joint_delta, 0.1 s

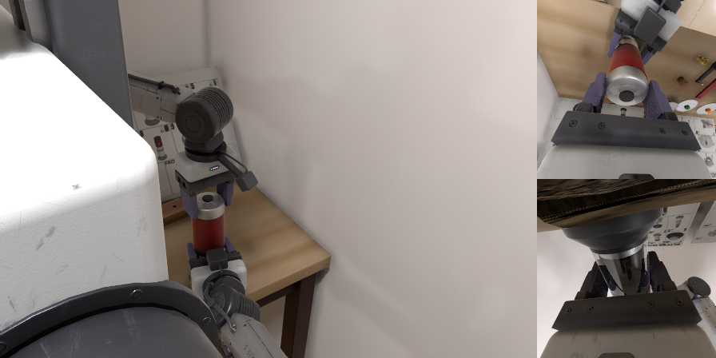R joints 32 -7 -87 67 -101 -11 -45, 370 307 76, 33 94 -8, -94 33 0, 59. L joints 54 68 -73 129 69 -85 -32, 370 307 195, 0 0 -100, -100 3 0, 59. Torso joints 580. Base. Camera 29 -279 692, 53 65 -55, 79 -61 5

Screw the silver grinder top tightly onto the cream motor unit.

R499499499497501502500490 L513500486499503504220491 B500500500
